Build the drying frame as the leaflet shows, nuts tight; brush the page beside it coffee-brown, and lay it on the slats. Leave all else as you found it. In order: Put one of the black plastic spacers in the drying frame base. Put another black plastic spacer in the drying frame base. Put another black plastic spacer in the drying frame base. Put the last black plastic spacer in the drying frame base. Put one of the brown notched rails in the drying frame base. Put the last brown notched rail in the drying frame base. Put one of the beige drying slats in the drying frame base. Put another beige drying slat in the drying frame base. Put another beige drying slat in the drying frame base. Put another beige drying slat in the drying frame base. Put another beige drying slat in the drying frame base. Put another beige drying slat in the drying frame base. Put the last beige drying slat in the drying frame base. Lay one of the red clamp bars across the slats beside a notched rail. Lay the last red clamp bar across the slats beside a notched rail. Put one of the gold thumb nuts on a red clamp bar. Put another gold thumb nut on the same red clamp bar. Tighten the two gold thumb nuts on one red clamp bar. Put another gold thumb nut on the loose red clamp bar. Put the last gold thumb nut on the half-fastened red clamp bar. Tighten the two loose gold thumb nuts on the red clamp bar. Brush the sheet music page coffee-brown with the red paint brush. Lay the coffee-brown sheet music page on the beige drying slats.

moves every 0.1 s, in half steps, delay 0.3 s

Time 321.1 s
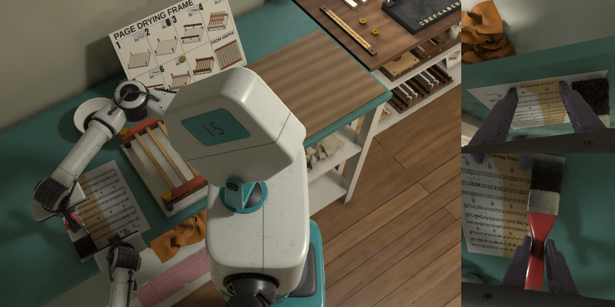C557 R380834420482593531413501450023e434763461 L409858410467576556413500450066e437794298

R499510504499502502500
R498508506
R495506511502500501500
R487504523504500501500
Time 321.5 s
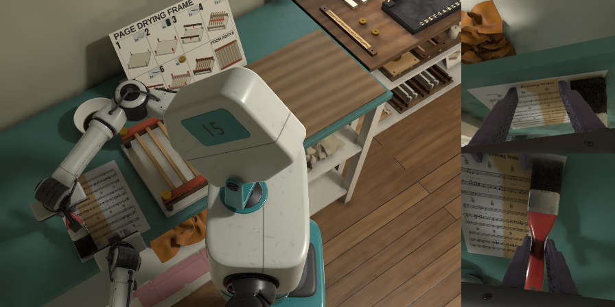C557 R380835421482593531413500450023e434763462 L409858410467576556413500450066e437794298

R481502533506500502500
R476498544507500504500
R472498551508500505500
R469498554508500505500
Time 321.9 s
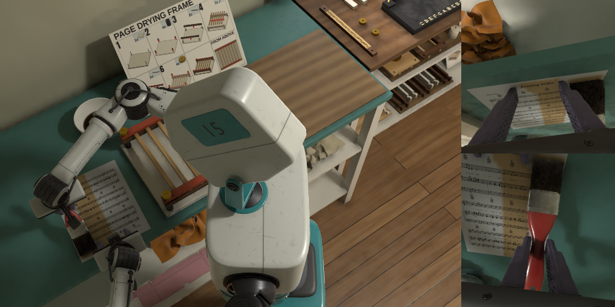C557 R378835424483593531413500451023e434763463 L409858410467576556413500450066e437794298

R468496556508500505500
R468496556510500507500
R468496556509500504500
R468498556509500504500
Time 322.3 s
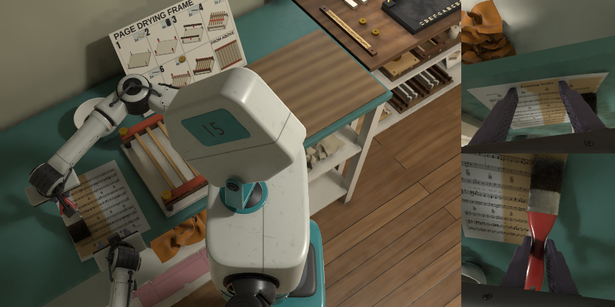C557 R372834434480592534413500450023e435763466 L409858410467576556413500450066e437794298

R469498554508500505500
R471498555508500505500
R469498554508500505500
R469498554510500507500
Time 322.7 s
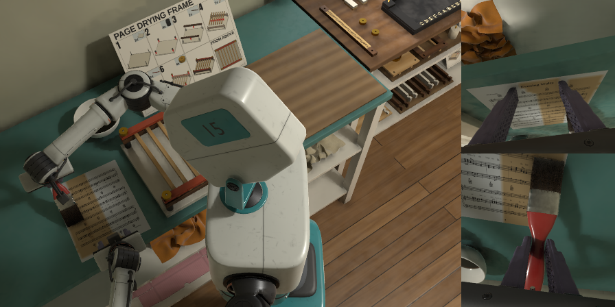C557 R366833446478590539413500450023e436763469 L409858410467576556413500450066e437794298

R469498554508500505500
R469498554508500505500
R469498554508500505500
R469498554509500504500
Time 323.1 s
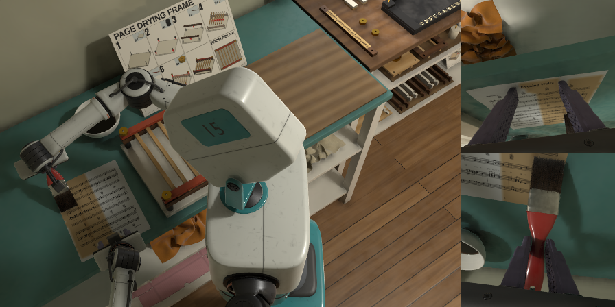C557 R360832457476587543413500451023e436763471 L409858410467576556413500450066e437794298

R471498552508500505500
R474498543507500504500
R479498536507500504500
R486500522
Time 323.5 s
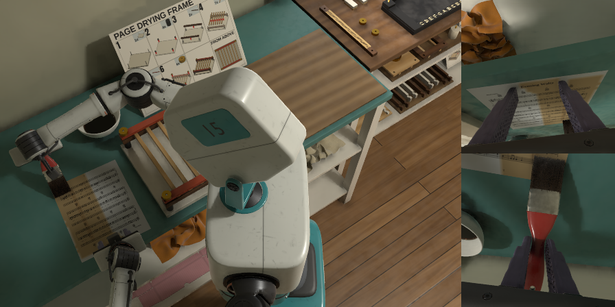C557 R353831468474585547413500451023e436763472 L409858410468576556413500450066e437794298

R491502513503500502500
R495502508
R496500502
R497488501
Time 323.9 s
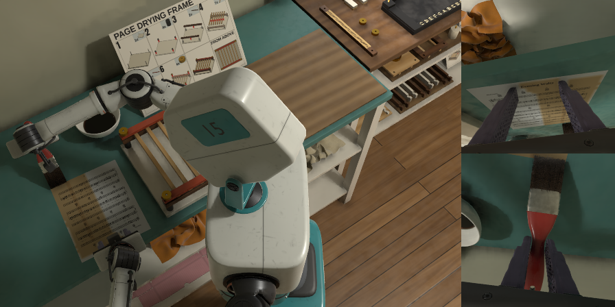C557 R350831475472583549413500451023e436764472 L409858410468576556413500450066e437794298

R497468501
R499438502498500499500
R499414502
R502410508497500498500
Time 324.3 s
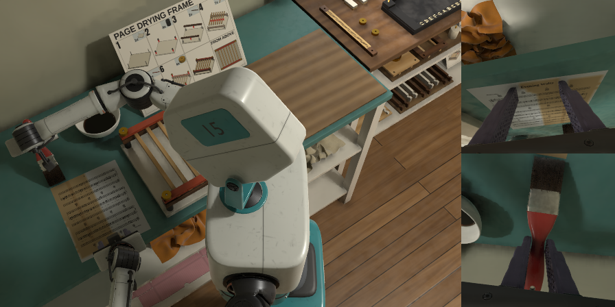C557 R349829476472582550413500451023e436764471 L409858410468576556413500450066e437794298

R508422517
R521454545498500499500
R535482571497500498500
R547498588
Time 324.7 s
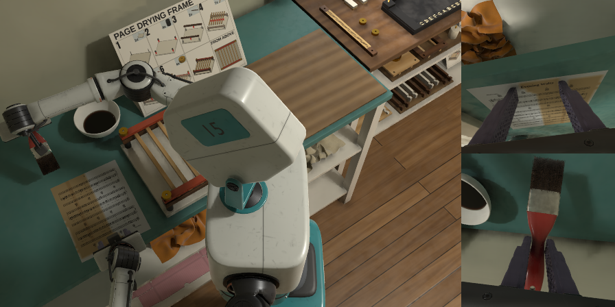C557 R349811477473583548413500450023e437756472 L409858410468576556413500450066e437794298

R550500592497502498500
R550502595
R552504596497500498500
R552504596497500498500
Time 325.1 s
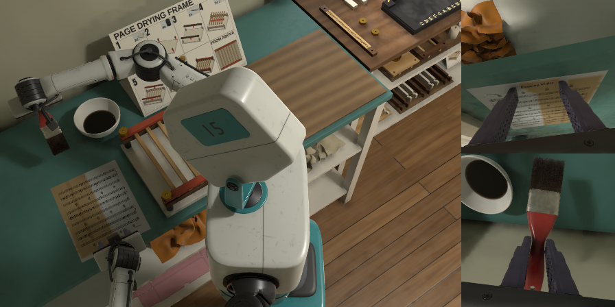C557 R357807492473584547413500450023e444752485 L409858410468576556413500450066e437794298

R550504595497500498500
R546504590
R543504581499500497500
R531510556499502497500
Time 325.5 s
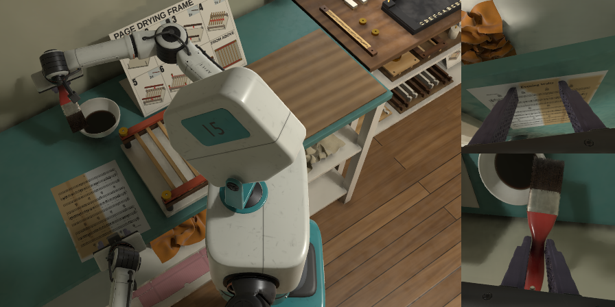C557 R368808514474586545413500450023e457753501 L409858410468576556413500450066e437794298

R515518529498502499500
R504514512
hold
R500502500
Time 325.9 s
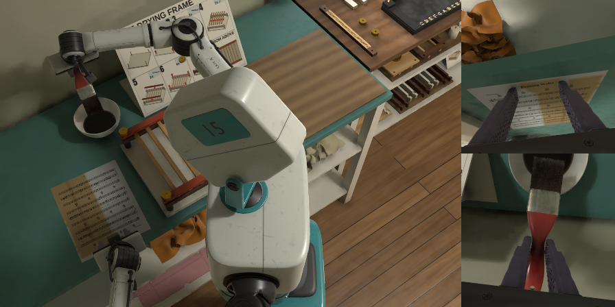C557 R376809528475586544413500451023e467755510 L409858410467576556413500450066e437794298

hold
hold
R500510500
R498524499
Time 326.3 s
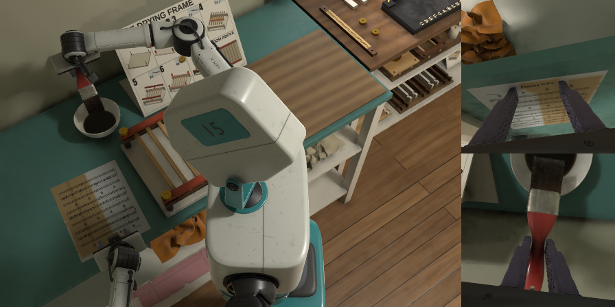C557 R377811529475586544413500451023e467756510 L409858410468576556413500450066e437794298

R498544499
R500558500
R499556502
R499544502e502508501
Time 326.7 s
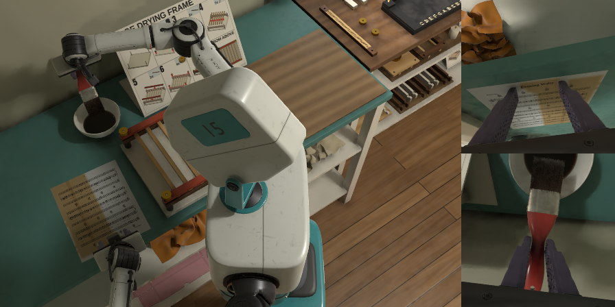C557 R377814529476587544413500451023e467757511 L409858410468576556413500450066e437794298

R500534500
R499524497
R498514499
hold
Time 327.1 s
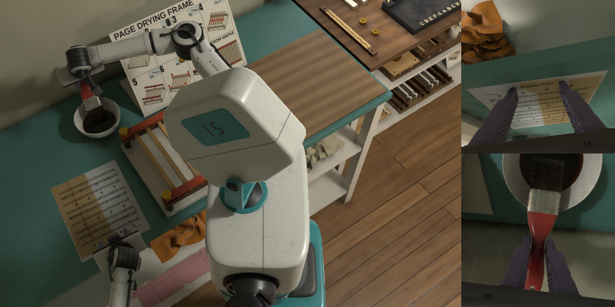C557 R377825529476586544413500451023e467760511 L409858410468576556413500450066e437794298

hold
R500498500
R500484500
R500466500
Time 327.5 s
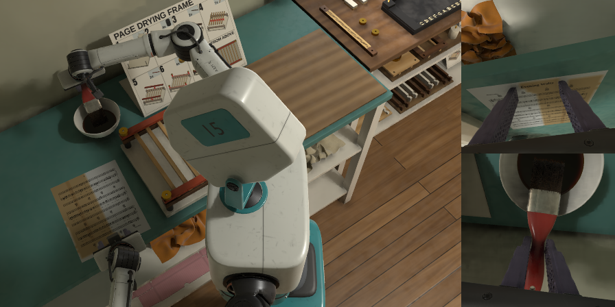C557 R376828529475586544413500451023e467761511 L409858410468576556413500450066e437794298

R500442500
R499426497
R498436484498500499500
R496458466
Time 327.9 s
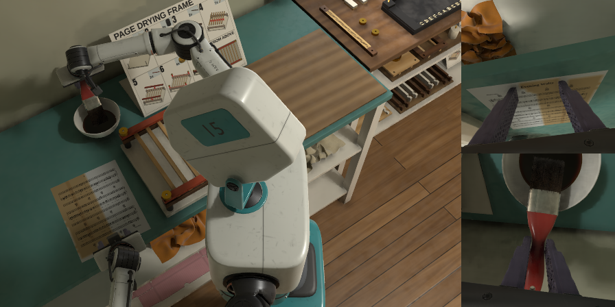C557 R377823529476587544413500451023e467760511 L409858410468576556413500450066e437794298

R491482437498500499500
R490498410497500498500
R493506397495500497500
R498510396495500497500e471488474
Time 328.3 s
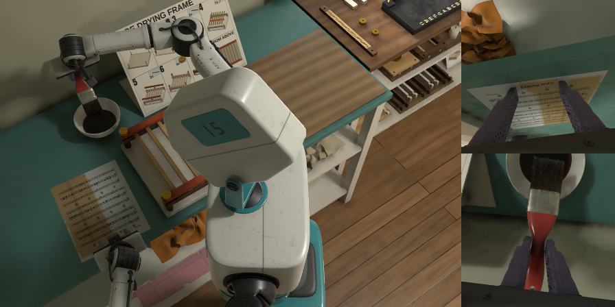C557 R376810524476587543413500451023e467756510 L409858410468576556413500450066e437794298

R507516397495500497500
R515520400495500497500
R526524402495500497500
R532528404495500497500
